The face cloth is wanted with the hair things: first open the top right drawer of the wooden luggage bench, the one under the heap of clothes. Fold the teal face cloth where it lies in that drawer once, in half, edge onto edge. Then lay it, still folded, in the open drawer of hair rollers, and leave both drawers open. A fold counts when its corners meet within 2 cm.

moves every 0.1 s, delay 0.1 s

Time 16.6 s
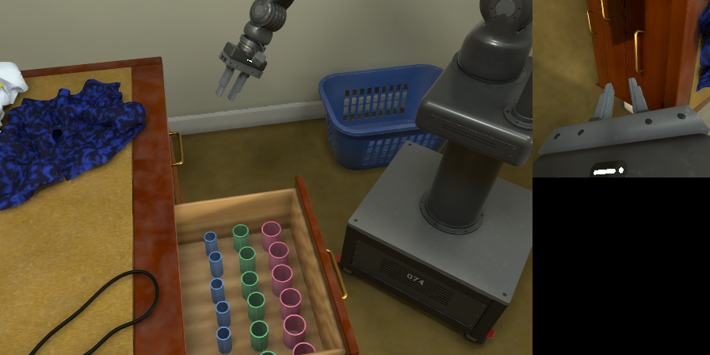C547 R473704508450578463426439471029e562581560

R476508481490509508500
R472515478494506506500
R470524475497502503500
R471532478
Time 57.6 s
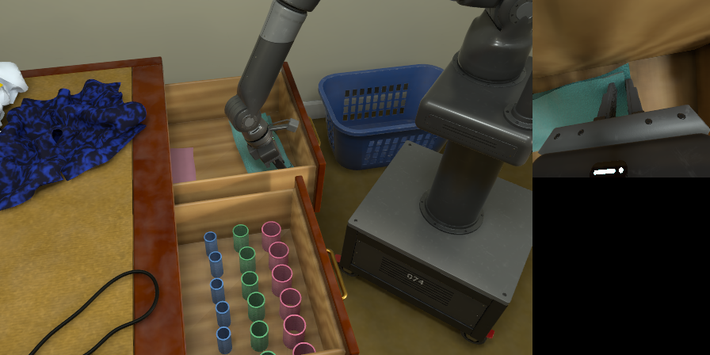C547 R514745485543589512527500404016e537608504

R500501500500500500495
hold
hold
hold
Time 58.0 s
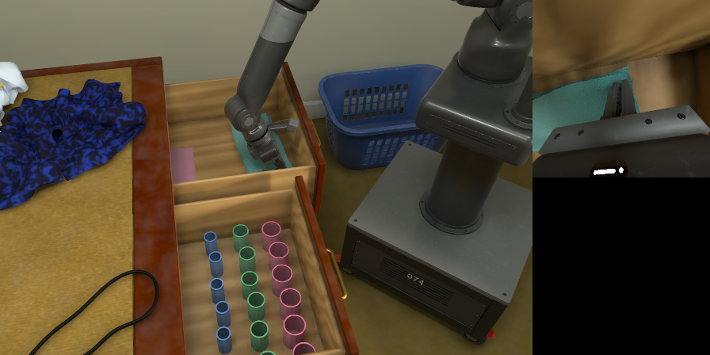C547 R514745485544589511526499404005e537607504

R500501500
R500501500500500500490
hold
hold
R503497501
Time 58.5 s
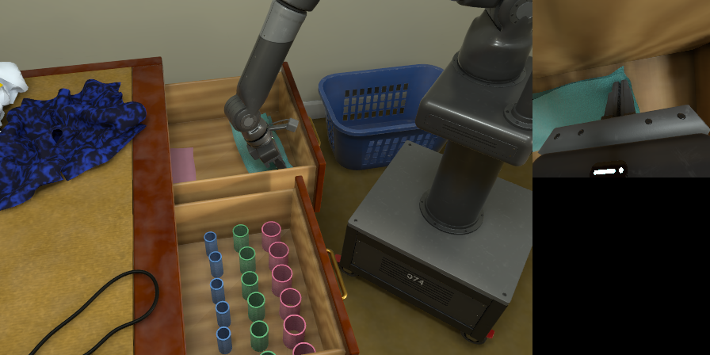C547 R514745485544589511526499404003e537608504

R506493501
R509493502
R511496502
R507498501
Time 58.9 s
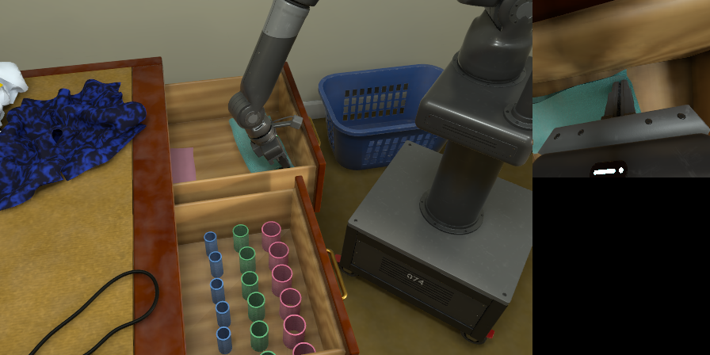C547 R516743486544589511526499404003e537605505

hold
hold
R502498500
R504497499500499500526
R504498499
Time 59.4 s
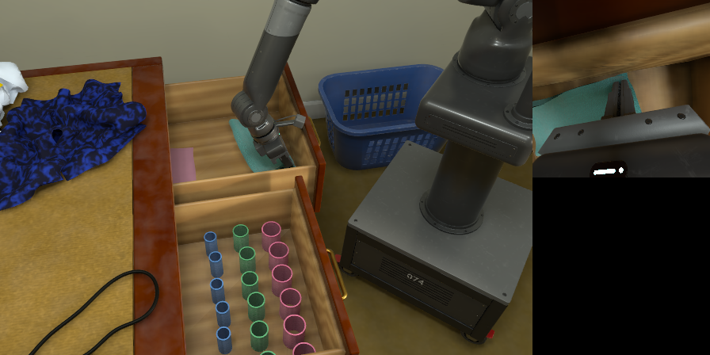C547 R518742486544589511526499404003e538603505

R502499500500500500500
hold
hold
hold
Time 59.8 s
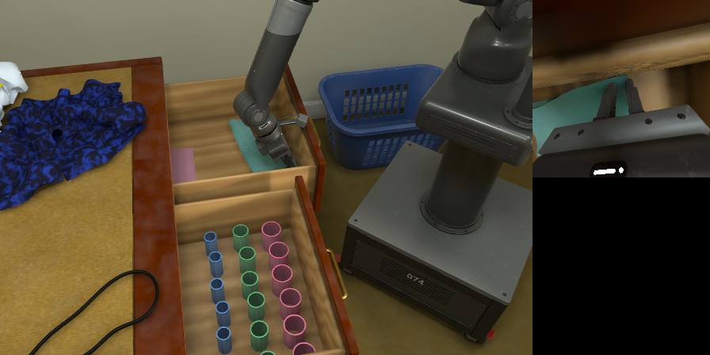C547 R519741486543589512527500404020e538602505

R499498499500500500519
R494490499
R487482500
R476484503499498503500
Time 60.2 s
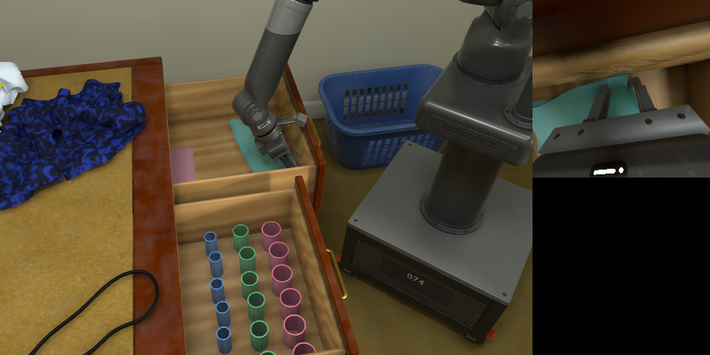C547 R518740486544589512527500404047e538601505

R468491506499496505500
R468496506499496505500
R474498505499497504500
R485499503
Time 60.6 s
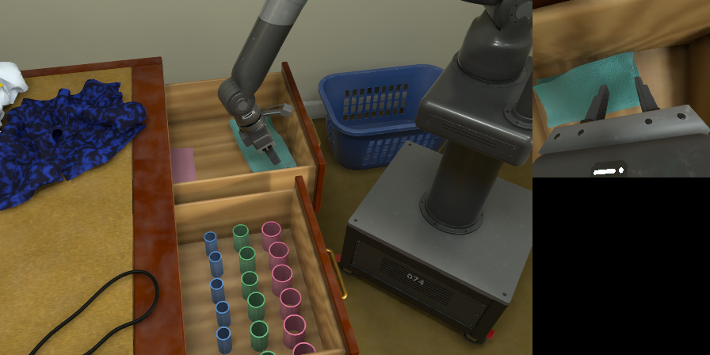C547 R506735487538592512531500405048e539600506

hold
R500500500500500501500
hold
hold
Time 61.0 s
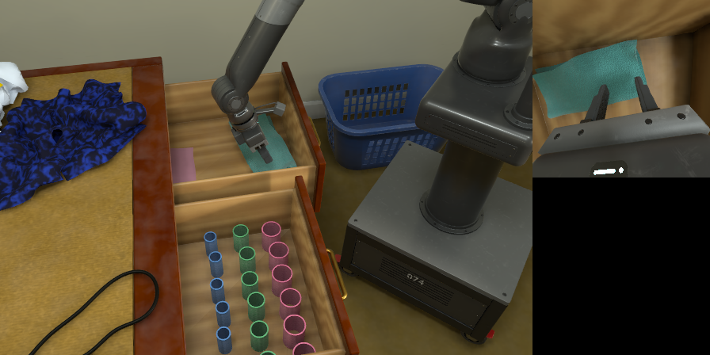C547 R502735488536593512532500405048e538601506

R499503509500500500532
R498506518
R498511524
R499514523
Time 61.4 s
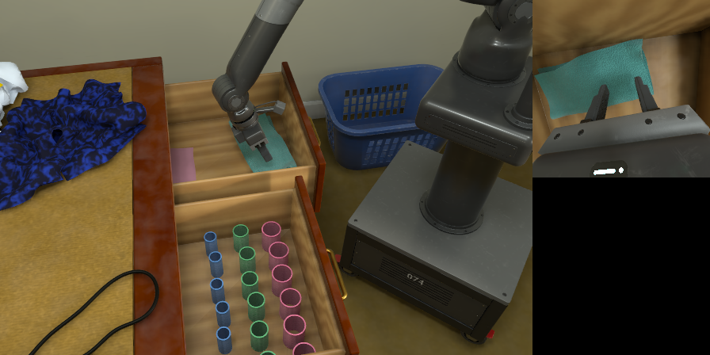C547 R502736492536593512532500405050e538602508

R503516517
R505515508
R503509502
hold
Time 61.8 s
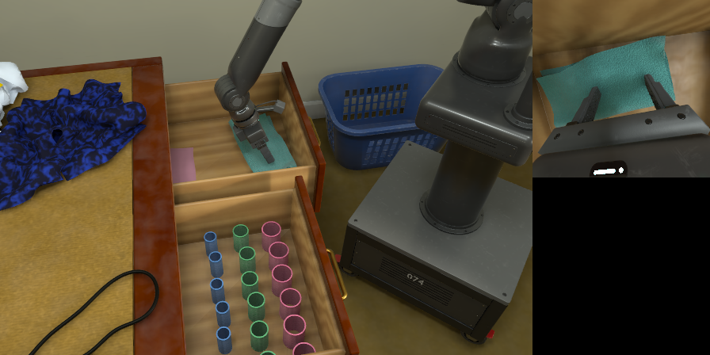C547 R503743499536593512532500405080e537606512

hold
R501500500
R502503500
R502505500
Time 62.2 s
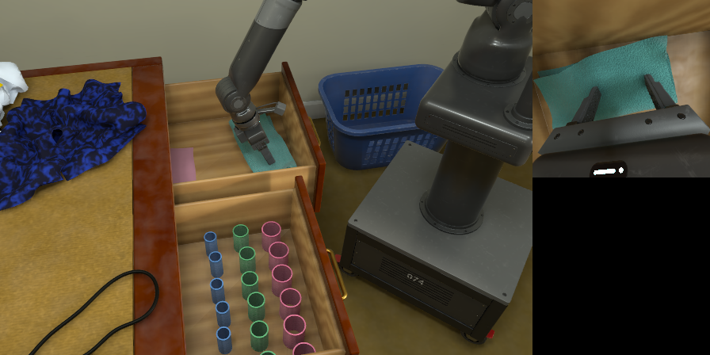C547 R503744499536593512532500405080e537607512

R502505501
R502503501
hold
R500501500
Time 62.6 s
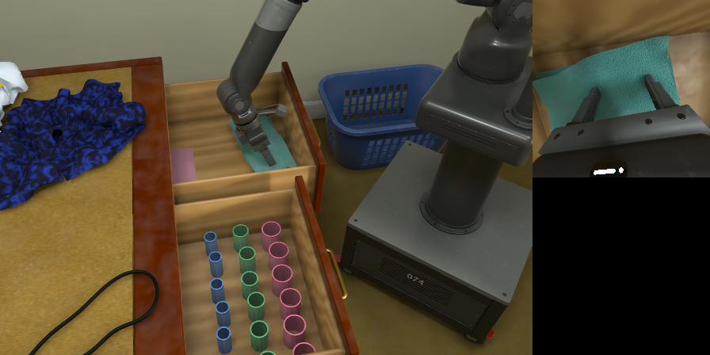C547 R503745499536593512532500405080e537607512

R497502496
R494502492
R489503487
R486504484
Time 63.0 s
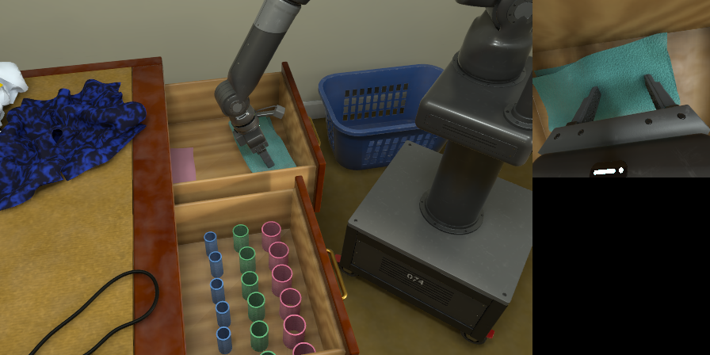C547 R502745498536593512532500405080e536608511

R484505481
R483507479
R485508481
R489508485
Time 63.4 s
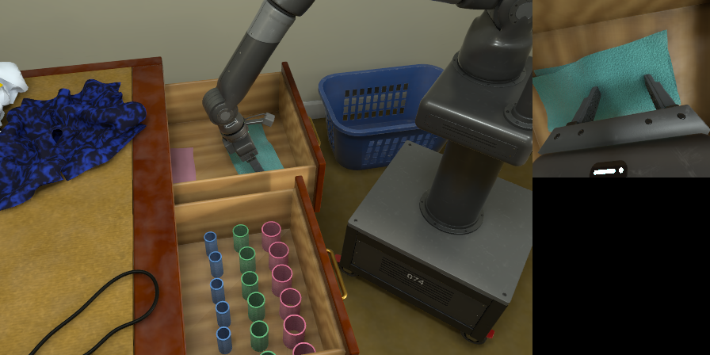C547 R495745490536592512532500405080e535614506

R494508490
hold
hold
hold
R499492502500503502500
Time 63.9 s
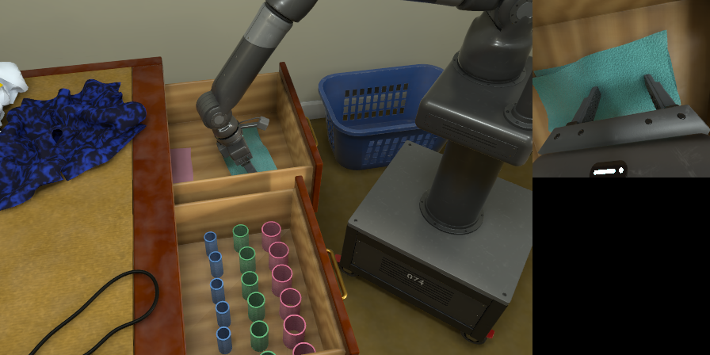C547 R492745487536592512532500405080e535617504

R499485505500507504490
R498483511500511506490
R498486516500513507460
R497489522501515508460
